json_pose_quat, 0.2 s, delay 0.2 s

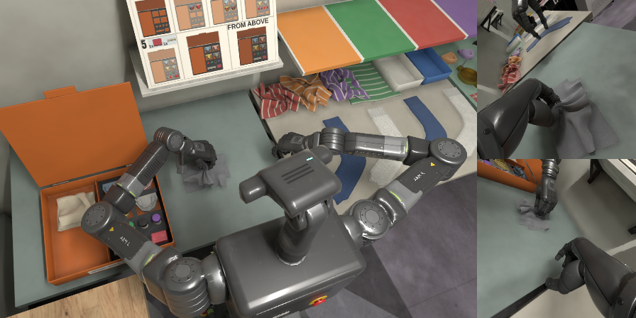R 374 -203 904, 5 5 -100, 77 64 7, 28, tips 15 17 125, 15 76 125, 6 43 74, -10 40 66, -21 40 59. L 466 52 833, 0 -2 -100, 7 100 -2, 0, tips 16 -41 123, 21 -57 125, 4 -55 124, -12 -52 122, -28 -54 110. Base. Camera -114 215 1901, 46 -23 -86, -34 -94 7
{"right": {"position": [0.374, -0.203, 0.904], "rotation": [0.015, 0.425, 0.905, 0.032], "gripper": 0.028, "thumb": [0.015, 0.017, 0.125], "index": [0.015, 0.076, 0.125], "middle": [0.006, 0.043, 0.074], "ring": [-0.010, 0.040, 0.066], "little": [-0.021, 0.040, 0.059]}, "left": {"position": [0.466, 0.052, 0.833], "rotation": [0.001, -0.037, -0.999, 0.011], "gripper": 0.000, "thumb": [0.016, -0.041, 0.123], "index": [0.021, -0.057, 0.125], "middle": [0.004, -0.055, 0.124], "ring": [-0.012, -0.052, 0.122], "little": [-0.028, -0.054, 0.110]}, "base": [0.000, 0.000, 0.000]}

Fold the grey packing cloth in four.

{"right": {"gripper": 0.027, "thumb": [0.015, 0.018, 0.124], "middle": [0.006, 0.044, 0.074], "ring": [-0.010, 0.041, 0.065]}, "left": {"position": [0.463, 0.052, 0.817], "thumb": [0.016, -0.050, 0.119], "index": [0.021, -0.049, 0.122], "middle": [0.004, -0.054, 0.124]}}
